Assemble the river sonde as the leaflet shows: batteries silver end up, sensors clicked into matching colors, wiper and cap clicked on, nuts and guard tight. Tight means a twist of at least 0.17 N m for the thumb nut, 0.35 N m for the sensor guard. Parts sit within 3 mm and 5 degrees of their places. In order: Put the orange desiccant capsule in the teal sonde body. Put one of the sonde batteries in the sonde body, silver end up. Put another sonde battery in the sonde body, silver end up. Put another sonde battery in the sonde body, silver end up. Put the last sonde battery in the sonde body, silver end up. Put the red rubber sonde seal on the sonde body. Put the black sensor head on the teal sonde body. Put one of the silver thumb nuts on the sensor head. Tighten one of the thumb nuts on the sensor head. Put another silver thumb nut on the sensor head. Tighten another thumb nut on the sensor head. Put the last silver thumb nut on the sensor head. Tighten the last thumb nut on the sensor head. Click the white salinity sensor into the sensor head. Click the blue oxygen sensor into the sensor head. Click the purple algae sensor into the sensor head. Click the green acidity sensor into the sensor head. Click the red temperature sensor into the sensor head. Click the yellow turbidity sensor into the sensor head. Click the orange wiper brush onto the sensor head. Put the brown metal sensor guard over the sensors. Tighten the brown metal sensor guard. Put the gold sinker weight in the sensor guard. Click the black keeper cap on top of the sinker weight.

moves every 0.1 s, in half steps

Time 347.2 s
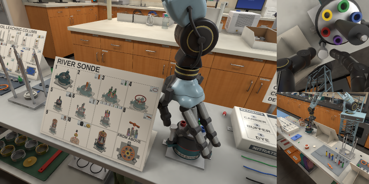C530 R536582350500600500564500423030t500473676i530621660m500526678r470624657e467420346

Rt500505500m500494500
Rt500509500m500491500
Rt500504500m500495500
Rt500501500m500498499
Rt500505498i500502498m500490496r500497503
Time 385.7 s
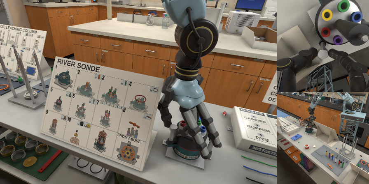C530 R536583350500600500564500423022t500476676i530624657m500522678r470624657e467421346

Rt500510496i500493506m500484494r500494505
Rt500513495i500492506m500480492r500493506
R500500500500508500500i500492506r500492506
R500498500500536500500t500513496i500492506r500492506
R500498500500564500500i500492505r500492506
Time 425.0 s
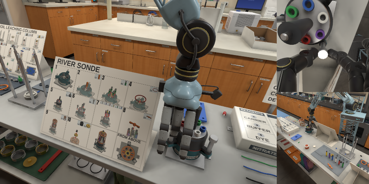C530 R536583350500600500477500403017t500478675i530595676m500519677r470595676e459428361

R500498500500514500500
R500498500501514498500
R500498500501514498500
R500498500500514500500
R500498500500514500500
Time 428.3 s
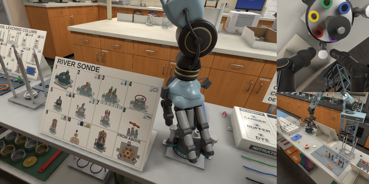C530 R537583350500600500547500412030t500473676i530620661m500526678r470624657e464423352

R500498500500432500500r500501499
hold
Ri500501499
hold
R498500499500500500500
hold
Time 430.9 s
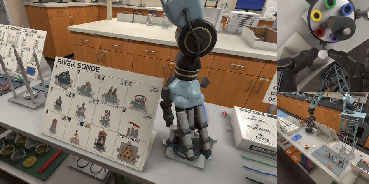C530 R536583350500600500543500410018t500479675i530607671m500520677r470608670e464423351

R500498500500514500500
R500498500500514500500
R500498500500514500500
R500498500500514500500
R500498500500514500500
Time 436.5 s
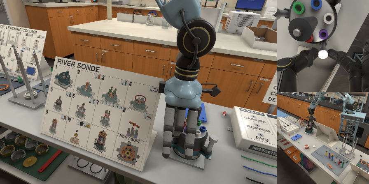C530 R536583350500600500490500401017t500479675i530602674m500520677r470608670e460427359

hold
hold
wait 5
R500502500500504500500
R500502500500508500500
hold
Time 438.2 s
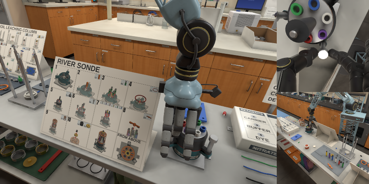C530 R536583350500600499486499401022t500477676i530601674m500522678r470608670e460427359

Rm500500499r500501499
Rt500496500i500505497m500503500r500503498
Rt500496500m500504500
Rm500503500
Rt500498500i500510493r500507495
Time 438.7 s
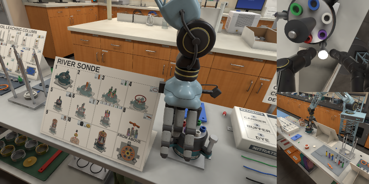C530 R536583350500600500485499401029t500473676i530606671m500526678r470611668e460427359

R500492500i500514490r500510492
R498482499i500513491r500509492
R498468499i500510492r500508493
R500456500i500506495r500508493
R500454500t500499500i500504496r500507494
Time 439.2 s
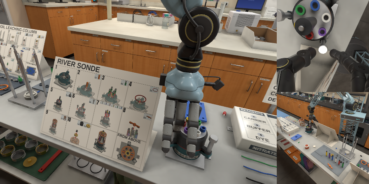C530 R536577350500600500486500401030t500472676i530622660m500526677r470619662e457424358

R500464500
R500478500i500503497r500503497
Ri500503497
Rr500502498
Rr500504496
Ri500503497
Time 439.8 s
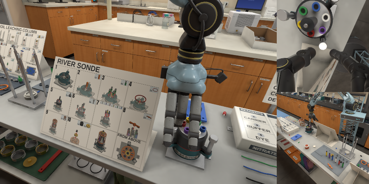C530 R536572350500600500485500401031t500472676i530620661m500526677r470622660e454421357

R500490500t500503500i500505496m500498500r500503497
R501474498m500497499
R503452499t500510497i500502498m500486496r500500499
R502434501t500502500i500503497m500499501r500504497
R510426513502498501500t500504499m500497500r500504496
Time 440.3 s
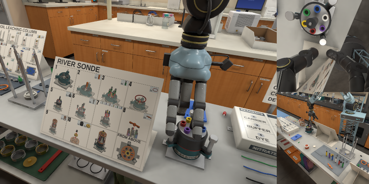C530 R537563350500600500485500401017t500478674i530620661m500518676r470619662e450416355

R523432533t500498501m500505502r500503497
R540450556500498500500t500498501i500505496r500505496
R550476577r500503497
R555494588500498500500
R554502589500496500500r500505496
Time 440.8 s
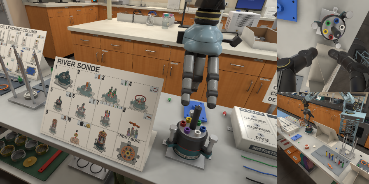C530 R547552366500600500487500401023t500476676i530624657m500522678r470619662e450420358

R544502592r500505496
R525504597
R497508601r500503497
R468512597503504499500
R446516593503506499500
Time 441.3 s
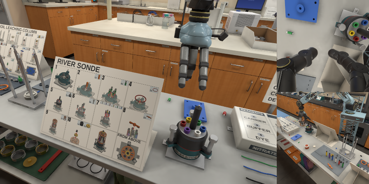C530 R548554393500600500487500401023t500476676i530625657m500522678r470624657e450430368

R438516591501506498500
R433518589500506500500
R428518585
R425516577502504501500e446512532
R422516574502506501500e440512529
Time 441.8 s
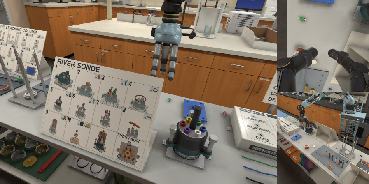C530 R530558415500600500482500402023t500476676i530625657m500522678r470625657e437434376

R415516569500506500500e441506523
R410514560500504500500e438500518
R405510551500504500500
R401512545500504500500
R399512545500504500500
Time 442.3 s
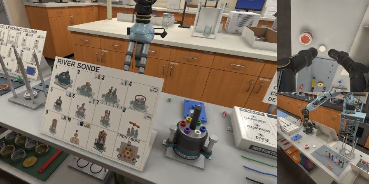C530 R506562430500600500477500403023t500476676i530625657m500522678r470625657e421434381

R396512541500506500500
R396510541
R397512539500504500500
R399512540500504500500
R397514539499504502500
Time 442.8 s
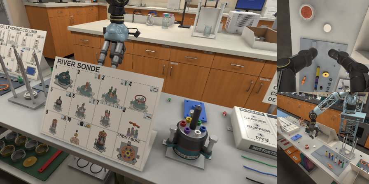C530 R479565441501600500473500404023t500476676i530625657m500522678r470625657e402433382

R396514541499504502500
R400514543500504500500
R401514541500504500500
R400512538502506501500
R400512538
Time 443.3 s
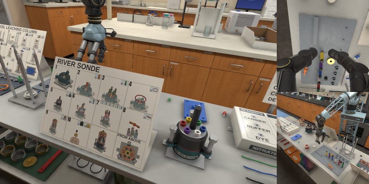C530 R452569451500600501468501405023t500476676i530625657m500522678r470625657e386435382

R400512538500504500500e437518500
R397514539499504502500e437524500
R396514541500504500500e440522499
R401512539500504500500e446522499
R407516537
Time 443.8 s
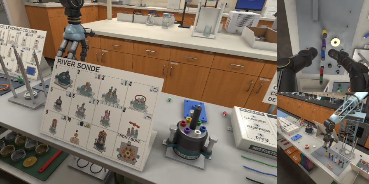C530 R428572461500600500465500406023t500476676i530625657m500522678r470625657e370440382

R413522533502502501500
R419526527502502501500
R425526525
R432528522
R442534519
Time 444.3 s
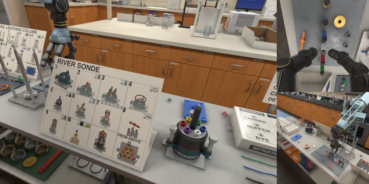C530 R406579469500600500464500407023t500476676i530625657m500522678r470625657e360447383

R455538514
R470544509
R485546505
R497540501
R502530501
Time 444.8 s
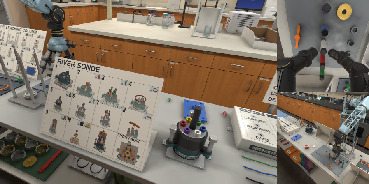C530 R400590470500600500464500407023t500476676i530625657m500522678r470625657e357454385

R502518501
R500508500500500500500
hold
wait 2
R502500496t500502500m500498500
Rt500504499i500498501m500494499r500499501
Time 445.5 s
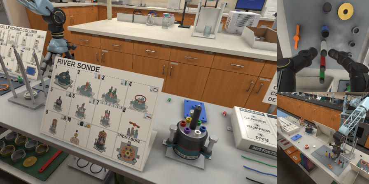C530 R400592470500600500464500407023t500476676i530625657m500522678r470625657e358456386

Rt500501500i500499500m500500501r500501500
Rt500502500m500498500r500500501
R501500498t500500501i500502499m500501501r500499500
Rr500499500
Rt500501500m500499500r500501499
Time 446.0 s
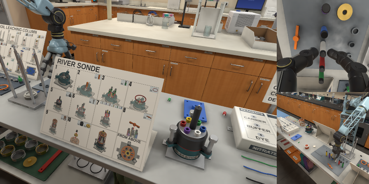C530 R400592470500600500464500407019t500478676i530626656m500520678r470623658e358455386

Rt500505500m500495500
Rm500494500
Rt500505500m500495500
Rt500504498m500494497
Rt500512495i500497503m500480491r500495504
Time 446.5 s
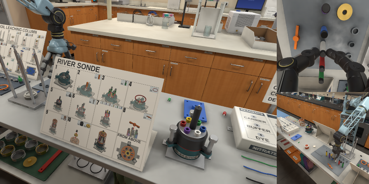C530 R400592470500600500464500407012t500482676i530625657m500517679r470625657e358455386

R500500500t500521490i500493506m500468483r500493506
Rt500523488i500491508m500465480r500492506
Rt500524489i500492506m500465481r500492506
Rt500523489i500492506r500492506
Ri500493505r500492505
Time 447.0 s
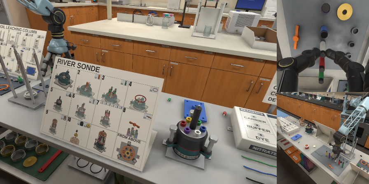C530 R400592470500600500464500407008t500483675i530611668m500515677r470614665e358456386

Rr500492505
Rr500492505
Ri500501499r500492504
Rr500492504
Rr500493504
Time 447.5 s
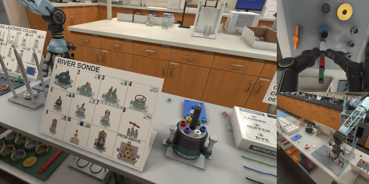C530 R400592470500600500464500407008t500483675i530604673m500515677r470601673e358456386

hold
Rr500496503
hold
hold
hold
hold
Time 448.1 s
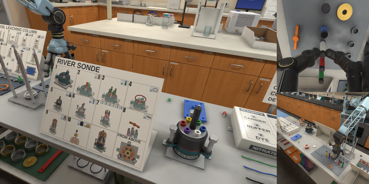C530 R400592470500600500464500407008t500483675i530603674m500515677r470595677e358456386

hold
R500496500
R500492500
R500488500
R500484500
R500472500
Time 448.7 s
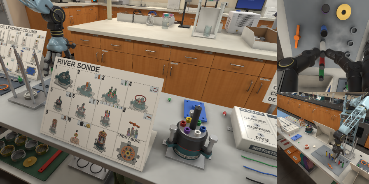C530 R400589470500600500464500407008t500483675i530603674m500515677r470595677e358454385

R500460500
R501446498
R501436498
R499430502e493468480
R500432500
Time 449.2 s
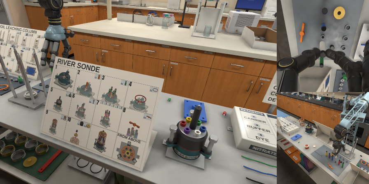C530 R400574470500600501464501407008t500483675i530603674m500515677r470595677e357446381

R499444502
R502460501
R502480501
hold
hold
hold
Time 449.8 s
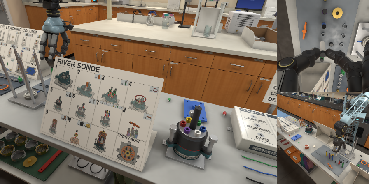C530 R400567470500600500464500407008t500483675i530603674m500515677r470595677e357442378

R523498492
R547494481
R575488471
R588486465
R597486465
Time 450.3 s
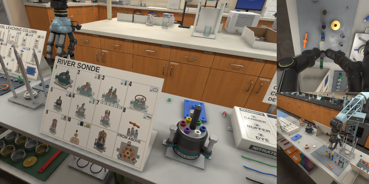C530 R412565466500600500464500407008t500483675i530603674m500515677r470595677e363438378

R600490463
R600490463
R600490462500502500500
R600492462e547490507
R598492463498504499500
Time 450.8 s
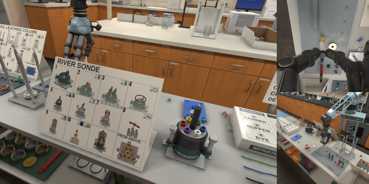C530 R440563455500600501463501407008t500483675i530603674m500515677r470595677e377433379

R597494465
R598494463
R601492460500504500500
R599492459
R599494461500504500500
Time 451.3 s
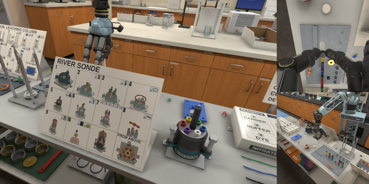C530 R466561445500600500461500408008t500483675i530603674m500515677r470595677e391431381

R598494463
R598494463501502498500
R599494461501504498500
R599494461
R599494461500504500500
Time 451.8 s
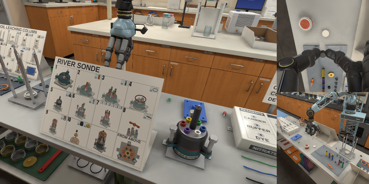C530 R492559435500600500458500409008t500483675i530603674m500515677r470595677e408432381

R597492460500504500500e559512503
R596492457500506500500
R593494454500508500500
R594494450501510498500
R594494446501510498500
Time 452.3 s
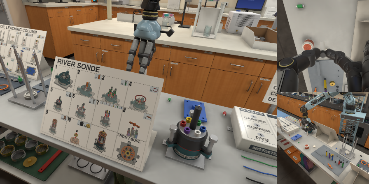C530 R517558423500600500453500412008t500483675i530603674m500515677r470595677e424434381

R592494445501512498500
R592494445500514500500
R589494442500514500500
R587492441501514498500
R584492438501516498500
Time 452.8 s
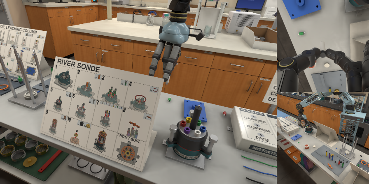C530 R540556409500600500443500418008t500483675i530603674m500515677r470595677e440437378

R584494438500516500500
R584496438500516500500
R579494435500518500500e556522484
R570494430500518500500
R562496424501520498500
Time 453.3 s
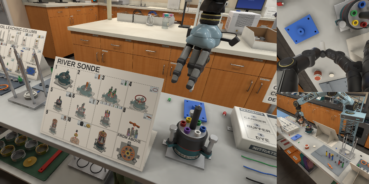C530 R561555392500600500431500428008t500484675i530603674m500515677r470595677e456442373

R553496420501520498500
R538496418501520498500
R527498418500520500500
R517500418498522499500
R510500420498522499500
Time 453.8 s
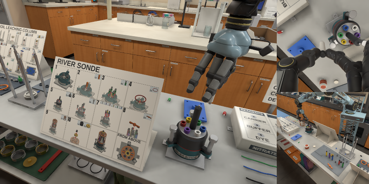C530 R571554370500600500418500442008t500484675i530603674m500515677r470595677e464441367

R498502421500522500500
R490502424499520502500
R477504434499518502500
R466506447499518502500e487488501
R456510460498516504500e482490508
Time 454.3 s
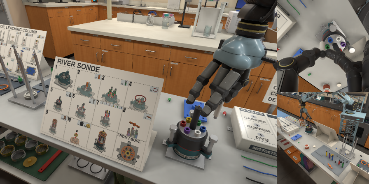C530 R567556352499600501409500458007t500484675i530603674m500514677r470595677e464437364

R452512469498514504500
R454514474498512504500
R457516478498510504500
R470520490
R482524497499502502500
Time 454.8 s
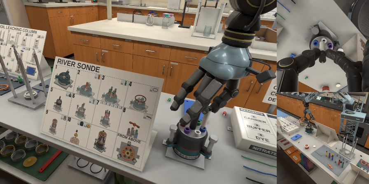C530 R556560346497600500406497467007t500484675i530603674m500514677r470595677e460434365

R489520500
R494514500
R497506501
hold
hold
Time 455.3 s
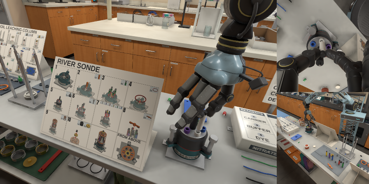C530 R555563346496600500406497467007t500484675i530603674m500514677r470595677e460435366

hold
R500500500
R499504502
R501506503
R501508503
R500508500
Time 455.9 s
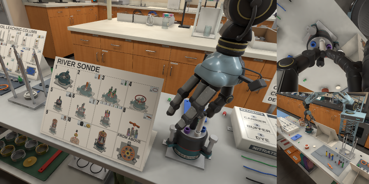C530 R555564347496600500406497467007t500484675i530602674m500514677r470595677e460436366

R500508500
R500508500
R499508502
R500508500
R500506500
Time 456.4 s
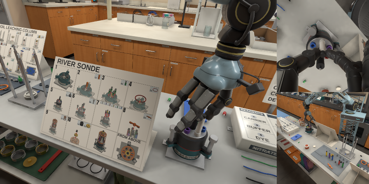C530 R555567347496600500406497467007t500484675i530602674m500514677r470595677e461437367

R500504500
R500504500
R500506500
R500508500
R500508500
R500510500
hold
R500500500
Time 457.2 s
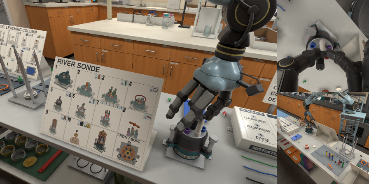C530 R555567347496600500406497467007t500484675i530602674m500515677r470595677e461437367

hold
hold
hold
hold
hold
R500498500
R500496500
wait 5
Rt500511495i500503498m500481492
Rt500500499i500501500m500499500
Rt500499500m500501500
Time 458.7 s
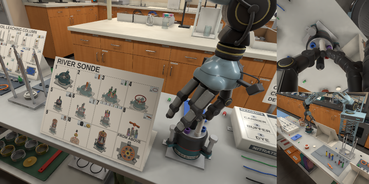C530 R555567347496600500406497467010t500482675i530602674m500516678r470595677e461437367

hold
Rt500500499i500500501m500500499
Rt500499500i500500501m500500499r500502499
Rt500495500i500504498m500504499r500507496
Rt500491501i500514491m500507500r500516491
Rt500493501i500510493r500520488
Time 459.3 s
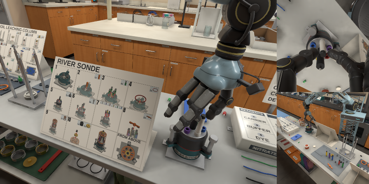C530 R555567347496600500406497467022t500476675i530610669m500522677r470606671e461437367

Ri500513490r500516489
R500482500499500497500i500508494r500513490
R498448499500500494500r500509493
R498438499500500494500i500505496r500506495
R499464497i500505495
